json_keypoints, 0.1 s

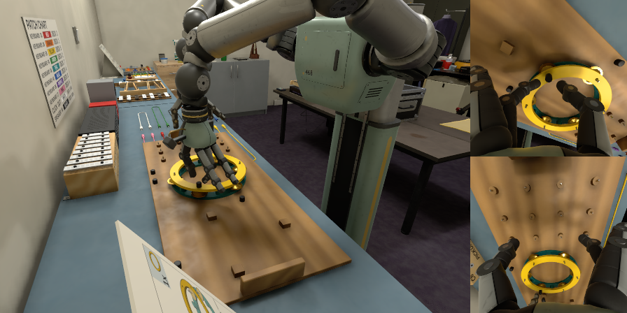R 506 -192 937, 0 0 -100, -100 9 0, 100, tips 0 -60 145, 23 100 131, 0 58 147, -23 103 129. L 588 98 897, 1 0 -100, 42 -91 0, 26, tips 0 22 145, 23 -98 133, 0 -21 147, -23 -100 132. Base. Camera 769 685 1239, -39 -81 -43, -90 44 0
{"right": {"points": [506.1, -192.2, 1057.5, 565.7, -197.4, 937.4, 446.4, -186.8, 937.5], "thumb": [0.0, -59.6, 145.1], "index": [23.0, 100.4, 131.2], "middle": [0.0, 57.9, 146.7], "ring": [-23.0, 102.8, 128.9]}, "left": {"points": [587.5, 97.6, 1017.1, 597.7, 77.0, 897.1, 578.5, 118.6, 897.1], "thumb": [0.0, 22.4, 144.9], "index": [23.0, -98.0, 133.2], "middle": [0.0, -21.1, 146.9], "ring": [-23.0, -100.0, 131.5]}, "base": [0.0, 0.0, 0.000]}

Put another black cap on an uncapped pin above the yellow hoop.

{"right": {"points": [506.2, -192.2, 1057.4, 566.2, -197.4, 937.4, 446.1, -186.8, 937.4], "thumb": [0.0, -60.0, 145.1], "index": [23.0, 103.4, 128.2], "middle": [0.0, 58.3, 146.7], "ring": [-23.0, 102.7, 129.0]}, "left": {"points": [582.3, 101.0, 1024.2, 593.6, 81.2, 904.2, 571.9, 121.3, 904.2], "thumb": [0.0, 21.9, 144.8], "index": [23.0, -102.8, 128.6], "middle": [0.0, -21.2, 146.8], "ring": [-23.0, -103.4, 128.1]}}
